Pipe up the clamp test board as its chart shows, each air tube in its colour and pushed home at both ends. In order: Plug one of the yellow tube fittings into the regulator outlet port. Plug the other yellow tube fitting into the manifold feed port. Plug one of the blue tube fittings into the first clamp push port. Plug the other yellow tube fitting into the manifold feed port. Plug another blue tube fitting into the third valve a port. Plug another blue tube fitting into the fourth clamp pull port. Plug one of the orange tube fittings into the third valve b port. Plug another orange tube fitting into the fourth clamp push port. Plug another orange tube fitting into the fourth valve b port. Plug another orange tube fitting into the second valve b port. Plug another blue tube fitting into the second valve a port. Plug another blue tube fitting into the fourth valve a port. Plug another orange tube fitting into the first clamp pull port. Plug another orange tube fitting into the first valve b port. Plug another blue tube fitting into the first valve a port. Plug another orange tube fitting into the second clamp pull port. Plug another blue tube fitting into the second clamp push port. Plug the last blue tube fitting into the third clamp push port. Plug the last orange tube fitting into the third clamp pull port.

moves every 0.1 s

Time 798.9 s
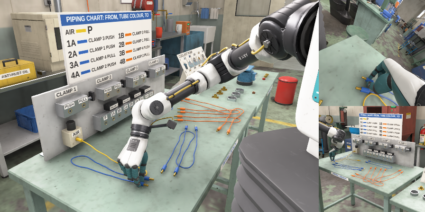C522 R486629406510599495457500410000t515535625i516555626m507545564r490542557l478541552e558549458

R497499500494500489500m500501499r500501499l500501499
R497499500494500486500
R498499500493500485500
R498500500493500485500
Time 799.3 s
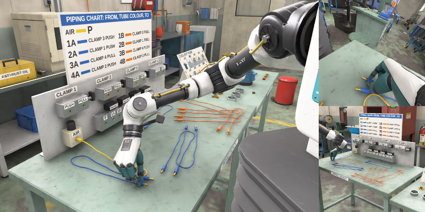C522 R486628406529595486457500410001t515535625i516556626m507546563r490542556l478542551e554557452

R497500500493500484500
R497500500493500484500
R498501500493500484500
R498501500493500485500
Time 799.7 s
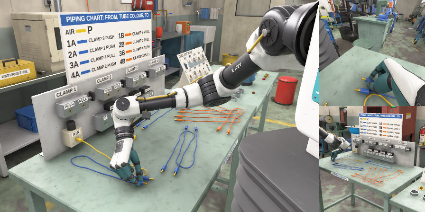C522 R485628406549584476457500410001t515535625i516556626m507546563r490542556l478542551e547566444

R499501500494500486500
R499501500495500489500
R500500499497499493500t504519494r500501500
R500500499498499496500
